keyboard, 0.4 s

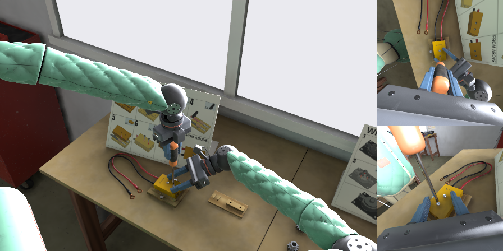R -44 945 791, -89 40 -20, -22 0 98, 50. L -41 789 785, 0 100 1, 77 0 64, 29. Base. Camera 1858, 1 65 76, 100 -1 0

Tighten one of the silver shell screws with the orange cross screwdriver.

R> x1 L> d1 f5 s1 e2 x10
